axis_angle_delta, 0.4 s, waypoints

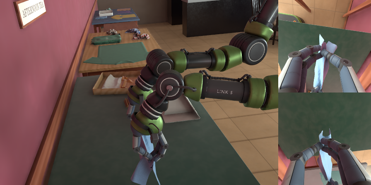R 674 -106 239, -1 0 -100, -100 4 1, 0, tips 0 -14 144, 12 -2 144, -12 -3 145. L 679 81 240, -1 0 -100, 100 5 -1, 0, tips 0 0 143, 12 -17 144, -12 -11 146. Base. Camera 740 699 743, -7 -90 -42, -99 11 -7

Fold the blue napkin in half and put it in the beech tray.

right position: -6.8 0.3 -1.1; rotation: -0.11 0.98 -0.14 0.2; thumb: 0.0 1.4 -0.6; index: 0.0 -0.9 -0.5; middle: 0.0 -1.1 -0.6
left position: -6.9 0.3 -1.0; rotation: 0.12 0.99 0.05 0.2; thumb: 0.0 -1.4 -0.8; index: 0.0 0.4 -0.1; middle: 0.0 1.7 -0.7
base: 0.0 0.0 0.0
